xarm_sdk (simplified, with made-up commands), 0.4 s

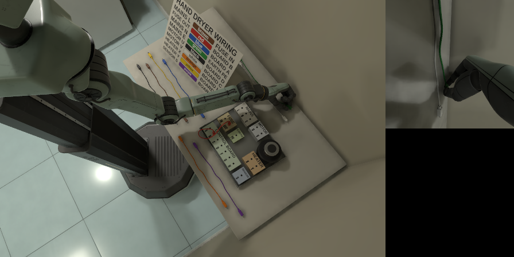R 760 95 897, 61 -51 -61, 64 77 0, 1, tips 20 42 149, 21 71 152, 8 52 89, -14 48 80. Base. Camera 396 -329 2045, -7 28 -96, 100 -3 -8
arm.set_servo_cartesian([759.8, 94.7, 896.5, 179.8, 52.3, 140.1])
arm.set_gripper_position(4)
arm.move_thumb(19.7, 42.0, 149.0)
arm.move_index(21.2, 71.2, 151.5)
arm.move_middle(8.1, 52.2, 89.2)
arm.move_ring(-13.6, 48.3, 79.7)
base.move(0.0, 0.0, 0.0)

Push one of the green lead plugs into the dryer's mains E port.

arm.set_servo_cartesian([759.4, 93.6, 894.3, 180.2, 52.1, 140.4])
arm.set_gripper_position(1)
arm.move_thumb(23.0, 71.5, 136.3)
arm.move_index(27.2, 38.9, 136.5)
arm.move_middle(8.1, 52.2, 85.2)
arm.move_ring(-13.6, 48.3, 75.7)
